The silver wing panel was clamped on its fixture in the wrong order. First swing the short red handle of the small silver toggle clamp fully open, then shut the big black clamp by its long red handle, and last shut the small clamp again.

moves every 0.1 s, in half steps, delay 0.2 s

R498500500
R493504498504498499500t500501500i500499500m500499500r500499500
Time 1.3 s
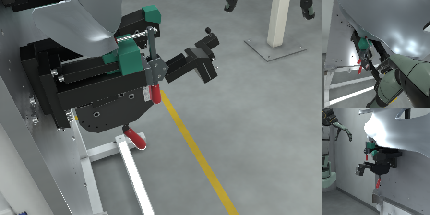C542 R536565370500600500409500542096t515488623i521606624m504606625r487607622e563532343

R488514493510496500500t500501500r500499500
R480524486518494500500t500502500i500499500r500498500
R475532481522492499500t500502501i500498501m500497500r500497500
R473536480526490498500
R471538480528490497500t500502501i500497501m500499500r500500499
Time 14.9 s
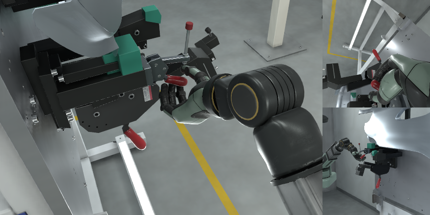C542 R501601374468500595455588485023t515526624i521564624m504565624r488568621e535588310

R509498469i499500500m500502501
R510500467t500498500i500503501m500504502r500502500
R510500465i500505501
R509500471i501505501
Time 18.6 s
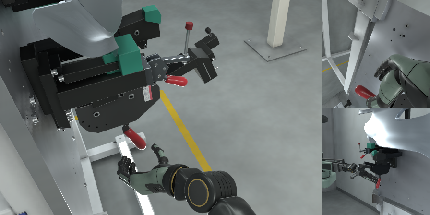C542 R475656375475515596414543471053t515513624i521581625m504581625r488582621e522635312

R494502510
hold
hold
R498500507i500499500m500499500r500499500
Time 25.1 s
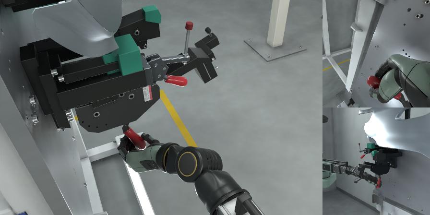C542 R471659392475516596413540471019t518533623i521569626m504566625r487563622e518638329

R479502491497500511500t498513496i500497499
R479502491496500509500t498517495i500498500
R477504491496500509500t498521494
R479504491t498524493
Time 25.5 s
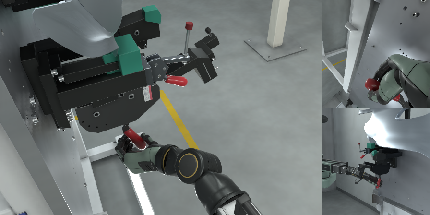C542 R470660391474516595411534470025t518526624i521567625m504565625r487563622e517640329

Rt498528491
Rt498531490
Rt498534488
Rt499536487
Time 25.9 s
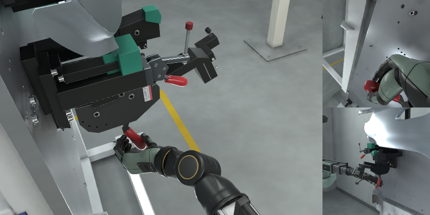C542 R469660391474516595409530470027t517523625i521566625m504565625r487563622e517641329

Rt500538485
Rt501539485
R488500493501498496500t502540484
R495498495503498489500
R501496496504498485500
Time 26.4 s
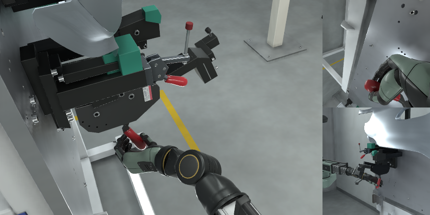C542 R469660391474516595409530470025t515526624i521566625m504565625r487563622e517641329

R501496496504498483500t499516496i500498500m500499500r500498500
R499496494t499502500i500495500m500495500r500497500
Rt499497501
Rt500501500i500499500m500501500
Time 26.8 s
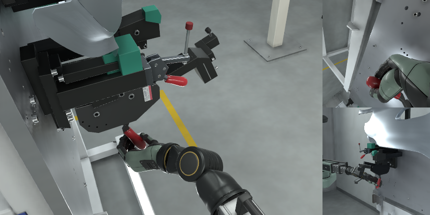C542 R471659392474516595412537470017t515533624i521565625m504564625r487562622e518639330

R497500497t501514496i500496498m500500499r500499500
R497500497t502525491i500490496m500497498r500499500
R497500497t503531488i499486495m500493497
R499500496501500496500t504530487i499485494
